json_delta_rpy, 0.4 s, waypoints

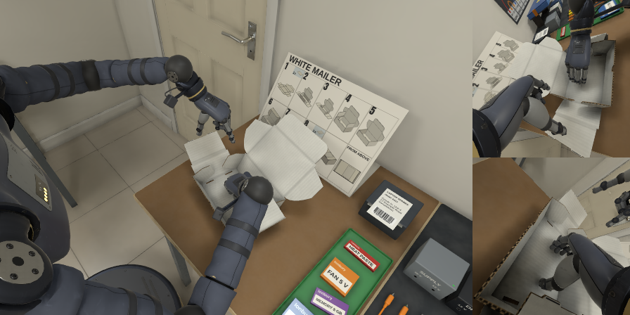R 530 -71 819, 19 1 -98, 3 100 2, 70, tips 14 4 124, 20 90 125, 4 88 125, -12 90 122, -27 90 109. L 550 89 950, -2 1 -100, -65 76 2, 63, tips 16 6 125, 15 -100 125, 7 -44 74, -10 -40 66, -22 -39 59. Base. Camera 245 -478 1569, 37 55 -75, 84 -55 1

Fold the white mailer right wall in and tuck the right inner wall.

{"right": {"position": {"x": 0.7, "y": -2.9, "z": -16.3}, "rotation": {"roll": 0.4, "pitch": 0.7, "yaw": 0.2}, "grip": 0.70, "thumb": {"thumb_x": 1.0, "thumb_y": 2.0, "thumb_z": 0.8}, "index": {"index_x": 0.0, "index_y": -1.6, "index_z": 0.6}, "middle": {"middle_x": 0.0, "middle_y": 0.0, "middle_z": 0.4}, "ring": {"ring_x": 0.0, "ring_y": -0.2, "ring_z": 0.0}, "little": {"little_x": -0.5, "little_y": 1.8, "little_z": -0.8}}, "left": {"position": {"x": 12.5, "y": -19.2, "z": -6.3}, "rotation": {"roll": 3.7, "pitch": 2.8, "yaw": 17.1}, "grip": 0.73, "thumb": {"thumb_x": -0.5, "thumb_y": 5.4, "thumb_z": -1.2}, "index": {"index_x": 0.0, "index_y": -4.8, "index_z": -1.1}, "middle": {"middle_x": 0.0, "middle_y": -0.1, "middle_z": -0.3}, "ring": {"ring_x": 0.0, "ring_y": -0.1, "ring_z": -0.3}, "little": {"little_x": 0.2, "little_y": 0.0, "little_z": 0.0}}}
